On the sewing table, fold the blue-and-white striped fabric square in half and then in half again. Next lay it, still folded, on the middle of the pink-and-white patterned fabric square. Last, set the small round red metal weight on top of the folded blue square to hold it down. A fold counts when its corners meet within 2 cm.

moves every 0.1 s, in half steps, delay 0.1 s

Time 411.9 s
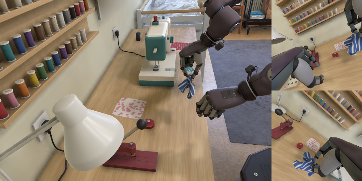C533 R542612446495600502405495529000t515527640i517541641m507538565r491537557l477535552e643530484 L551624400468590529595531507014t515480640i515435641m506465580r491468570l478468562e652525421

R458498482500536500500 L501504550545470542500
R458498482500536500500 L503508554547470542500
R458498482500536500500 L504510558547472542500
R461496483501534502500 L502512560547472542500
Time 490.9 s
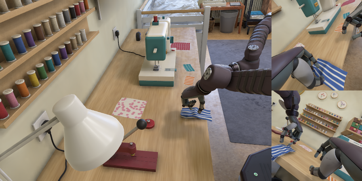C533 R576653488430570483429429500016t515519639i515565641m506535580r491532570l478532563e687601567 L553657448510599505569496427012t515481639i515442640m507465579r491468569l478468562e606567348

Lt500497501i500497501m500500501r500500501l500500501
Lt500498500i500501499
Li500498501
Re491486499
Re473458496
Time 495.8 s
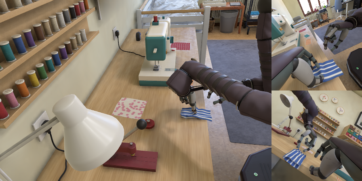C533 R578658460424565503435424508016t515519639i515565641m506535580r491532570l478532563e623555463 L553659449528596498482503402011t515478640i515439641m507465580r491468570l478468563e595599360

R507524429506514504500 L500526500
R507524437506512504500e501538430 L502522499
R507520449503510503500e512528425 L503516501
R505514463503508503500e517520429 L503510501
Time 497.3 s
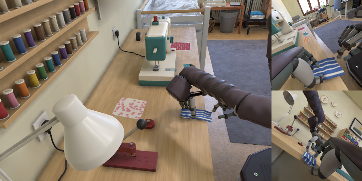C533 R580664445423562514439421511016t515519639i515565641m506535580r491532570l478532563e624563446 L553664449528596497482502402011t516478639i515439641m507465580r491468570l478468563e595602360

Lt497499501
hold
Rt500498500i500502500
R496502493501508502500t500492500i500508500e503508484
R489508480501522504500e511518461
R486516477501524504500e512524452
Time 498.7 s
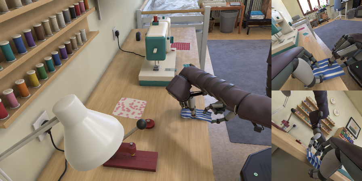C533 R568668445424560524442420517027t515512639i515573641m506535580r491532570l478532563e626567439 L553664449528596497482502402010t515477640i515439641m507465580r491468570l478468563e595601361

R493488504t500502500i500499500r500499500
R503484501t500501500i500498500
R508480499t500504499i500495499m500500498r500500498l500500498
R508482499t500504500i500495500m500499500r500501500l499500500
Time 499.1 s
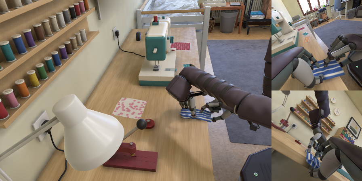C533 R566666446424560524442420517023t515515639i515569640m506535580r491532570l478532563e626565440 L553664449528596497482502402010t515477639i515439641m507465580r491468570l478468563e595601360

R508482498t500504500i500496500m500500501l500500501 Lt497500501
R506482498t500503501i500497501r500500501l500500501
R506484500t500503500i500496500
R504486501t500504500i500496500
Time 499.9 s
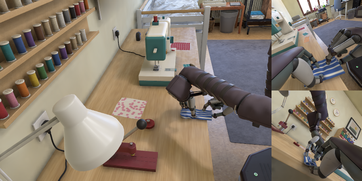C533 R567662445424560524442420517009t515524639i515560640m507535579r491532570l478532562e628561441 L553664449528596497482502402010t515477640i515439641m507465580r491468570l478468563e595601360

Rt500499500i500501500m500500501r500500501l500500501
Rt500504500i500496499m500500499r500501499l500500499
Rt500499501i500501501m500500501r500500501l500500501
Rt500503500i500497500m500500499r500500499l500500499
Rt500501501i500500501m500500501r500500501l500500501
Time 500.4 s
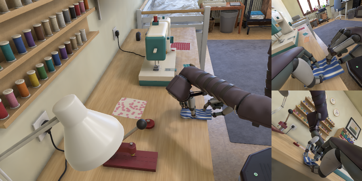C533 R567661445424560524442420517007t515525639i515559640m507535579r491532570l478532562e628561441 L553664449528596497482502402010t515478640i515439641m507465580r491468570l478468563e595601360

R501500502t500503499i500498499l499500500
Rt500501500i500499500l500500501
R503502501t500505500i500496500m500500501
R504504501t500503501
R506506500t500504500i500496500
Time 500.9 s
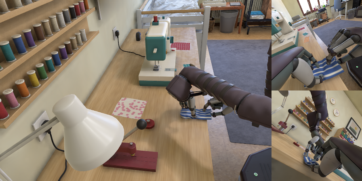C533 R567662445424560524442420517001t515530640i516556640m507535580r491532570l478532563e628561441 L553664449528596497482502402010t515478640i515439641m507465580r491468570l478468563e595601360

Rt500505500i500496500
Rt500505500i500496500
Rt500504500i500496500
Rt500504500i500495500
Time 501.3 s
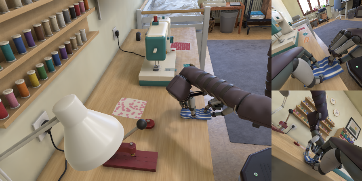C533 R568663445424560524442420517000t515535640i516551641m507535580r491532570l478532563e627562441 L553664449528596497482502402010t515478640i515439641m507465580r491468570l478468563e595601360

Rt500505500i500495500
Ri500494500
Rt500507499i500493499
Rt500506498i500493497l500500499
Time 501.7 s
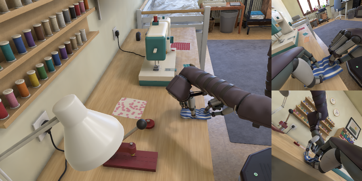C533 R568663445424560524442420517000t515535641i515549642m507535580r491532570l478532563e627562441 L553664449528596497482502402010t515478640i515439641m507465580r491468570l478468563e595601360

Rt501512496i502489495m500500497r500500497l500500498 Lt498501501
Rt502515495i503486494m500500496r500500496l500500497
Rm500500496l500500497
Rm500500496r500500496l500500497 Lt498501500
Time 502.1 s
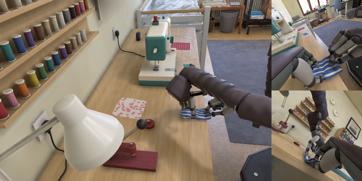C533 R568663445424560524442420517000t515535641i516549642m507535577r491533567l478532560e627562441 L553664449528596497482502402010t515477640i515439641m507465580r491468570l478468563e595601361

Rm500500496l500501497
Rm500500496r500501497l500501497
Rm500500496r500501497l500501497
Rm500500496r500501497l500501497
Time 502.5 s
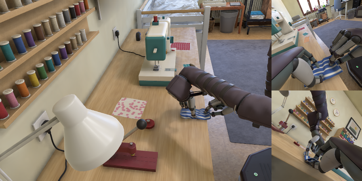C533 R568663445424560524442420517000t515535641i516549642m507535572r491533563l478533557e627562441 L553664449528596497482502402010t515477640i515439641m507465580r491468570l478468563e595601361

Rm500500496r500501497l500501497
Rm500501496r500501497
Rl499501498
Rt501514496m500502498r500502498
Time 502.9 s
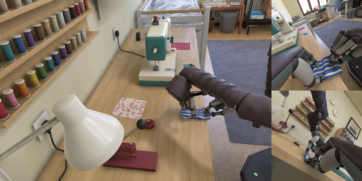C533 R568663445424560524442420517000t515536641i516549642m507536567r491534559l478534553e627562441 L553664449528596497482502402010t515478640i515439641m507465580r491468570l478468563e595601361

Rl499502499
Lt497501500
hold
hold
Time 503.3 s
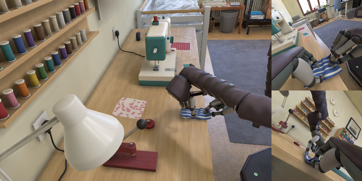C533 R568663445424560524442420517000t515536641i516549643m507538566r491536558l477536552e627562441 L553664449528596497482502402011t515478640i515439641m507465580r491468570l478468563e595601361

hold
hold
hold
hold
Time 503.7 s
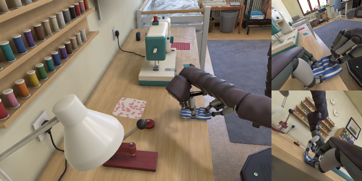C533 R568663445424560524442420517000t515536641i516549643m507538566r491536558l477536552e627562441 L553664449528596497482502402011t515478640i515439641m507465580r491468570l478468563e595601361

hold
Lt498501500
hold
hold
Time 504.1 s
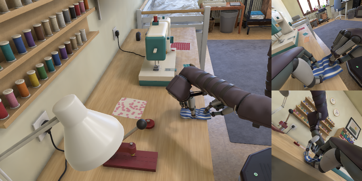C533 R568663445424560524442420517000t515537641i516550643m507538566r491536558l477536552e627562441 L553664449528596497482502402011t515478640i515439641m507465580r491468570l478468563e595601361

R506492500 Lt498501500
R508486499
R506478500
R501472502
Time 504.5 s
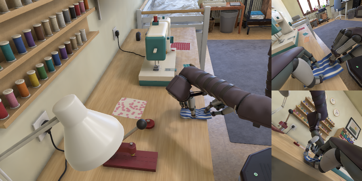C533 R569661445424560524442420517000t515537641i516550643m507538566r491536558l477536552e628560441 L553664449528596497482502402011t515478639i515439641m507465580r491468570l478468563e595601360

R493468504498502494500
R487468506496502489500
R481470506495500485500
R482476508495500485500
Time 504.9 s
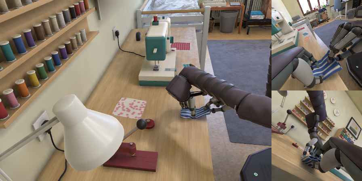C533 R567657446426564524439423519000t515537641i516550643m507538566r491536558l477536552e630553445 L553664449528596497482502402011t515478639i516439641m507465580r491468570l478468563e595601360

R487484506
hold
hold
hold
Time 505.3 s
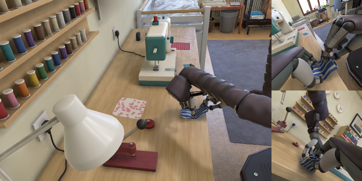C533 R565655446430568522435427520000t515537641i516550643m507538566r491536558l477536552e631549449 L553664449528596497482502402011t515478639i516439641m507465580r491468570l478468563e595601360

hold
hold
hold
Lt498501501
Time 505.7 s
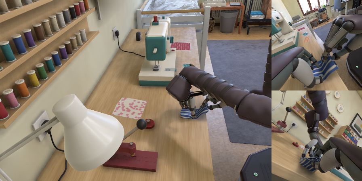C533 R565654446430568522435427520000t515537641i516550643m507538566r491536558l477536552e631549449 L553664449528596497482502402011t515478639i516439641m507465580r491468570l478468563e595601360

hold
hold
hold
Lt498501500
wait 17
L500490500
L497472499e500496500
L484446490e499488503
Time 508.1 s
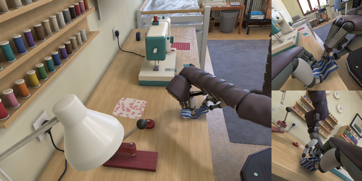C533 R565655446430568522435427520000t515537640i516550643m507538566r491536558l477536552e632549449 L553663449528596497482502402011t513478640i516439641m507465580r491468570l478468563e595601360

R503496501499500498500 L473428475503498501500t501500500e501478496
R496494501495500491500 L464426440512494505500
R487490506493500479500 L459434404523488507500
R474484510487500458500 L456448376532482509500
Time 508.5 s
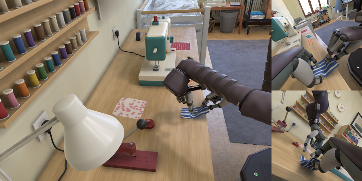C533 R564654447434572521432430522000t515537640i516550643m507538566r491536558l477536552e632547451 L547651440525597504485508401011t514478640i516439641m507465580r491468570l478468563e597597354

R463478514480500439500 L455460367537480509500e547526392
R456478518477500430500 L460476376534482508500e548538407
R453482517476500426500 L465490390530484507500e544544427
R454486515476498430500 L472500412523486507500t501499500
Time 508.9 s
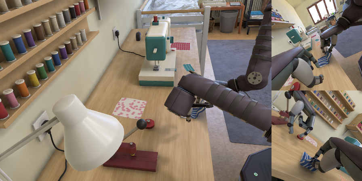C533 R559653449466593513411464529000t515538640i516550643m507538566r491536558l477536552e637535470 L539646419518595527495528404011t514478640i516439641m507465580r491468570l478468563e605602336

R453490511475498436500 L479504433518490505500
R453496511477498440500e463544608 L484506450514492504500
R452502513477498440500e445578616 L490502470509496501500
R453512517476498438500e434602607 L497500484
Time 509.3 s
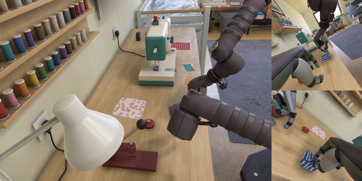C533 R552653450503600501405502531000t515538640i516550643m507538566r491536558l477536552e633540488 L535647409514592537499537407010t515477640i516439641m507465580r491468570l478468563e610607331

R457518516477500440500 L501498497
R466520513481500447500
R482516508487498464500
R493508504
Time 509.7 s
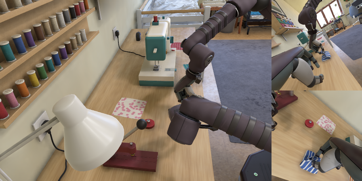C533 R547655452534594490411535529000t515538640i516550643m507538566r491536558l477536552e622557497 L535647409514592537499538407010t515477640i516439641m507465580r491468570l478468563e610607331

hold
hold
R503500501
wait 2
L503498503
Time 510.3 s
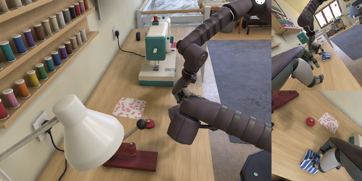C533 R546656452536593489411537527000t515538640i516550643m507538566r491536558l477536552e622559498 L535647409514592537499538407010t515477640i516439641m507465580r491468570l478468563e610607331

R503500501 L504498505
hold
hold
hold
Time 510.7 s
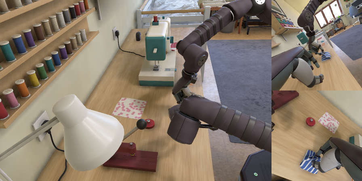C533 R546656452536593489411537527000t515538640i516550643m507538566r491536558l477536552e622559498 L535647409514592537499538407010t515477640i516439641m507465580r491468570l478468563e610607331

R493504504496498487500
R483510505491494473500
R477518507488494464500
R477520505488496462500
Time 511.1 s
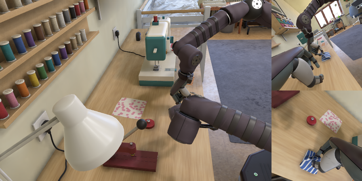C533 R544657452547587487416549524000t515538640i516550643m507538566r491536558l477536552e617568497 L535647409514592537499537407010t515477640i516439641m507465580r491468570l478468563e610607331

R480518504488498464500
R484518503490500468500
R492514502492500475500
R499510503495500483500
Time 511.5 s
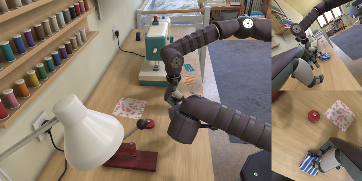C533 R542660453564575482428566520000t515538640i516550643m507538566r491536558l477536552e611585490 L535647409514592537499537407010t515477640i516439641m507465580r491468570l478468563e610607331

R501504504497500490500
hold
hold
hold
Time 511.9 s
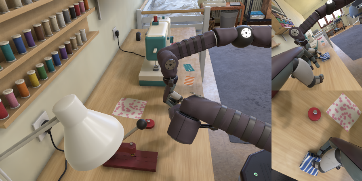C533 R542661453567572481431570519000t515538640i516550643m507538566r491536558l477536552e610590487 L535647409514592537499538407010t515477640i516439641m507465580r491468570l478468563e610607331

hold
R506498500
R510498499
R512496498t501506497i501490494m500499502r500499502l501499502
R510494499t500496499i500500497m500499506r500498506l501497507
R504490501t500489499i500507497m500496510r500496511l500498507
